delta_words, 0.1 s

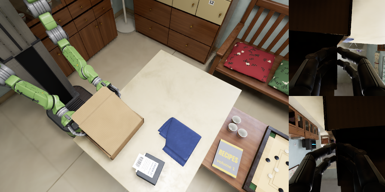R -344 875 292, 74 37 -57, 62 -4 78, 0, tips 18 -8 147, 18 6 146, -18 7 146, -18 -7 146. L -185 876 499, 74 38 -56, 59 4 81, 0, tips 18 6 145, 18 -8 146, -18 -7 146, -18 6 146. Base. Camera 995, -2 86 51, 100 2 0

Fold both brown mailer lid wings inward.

R right 0 open 1t500510495i501486493m501486493r501512494 L up 1 tipaway 0t500495498i500506498m500508497r500493497 B500500500
